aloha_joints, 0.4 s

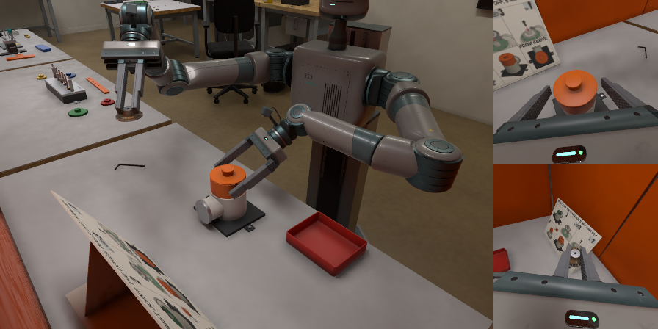R joints 89 24 -42 75 -108 79 1, 834 -101 362, 62 56 -56, 67 -74 0, 22. L joints 88 33 -87 129 -144 70 74, 639 1 116, 72 -42 -55, -50 -86 0, 128. Torso joints 603. Base. Camera 1239 557 665, -66 -54 -52, -63 78 0
[1.538, 0.584, -1.526, 2.246, -2.514, 1.230, 1.289, 1.00, 1.557, 0.412, -0.732, 1.307, -1.893, 1.377, 0.019, 0.17, 0.603, 0.000, 0.000, 0.000]

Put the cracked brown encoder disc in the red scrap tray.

[1.683, 0.696, -1.451, 2.348, -2.313, 1.274, 1.278, 1.00, 1.552, 0.410, -0.728, 1.312, -1.899, 1.379, 0.021, 0.00, 0.605, 0.000, 0.000, 0.000]
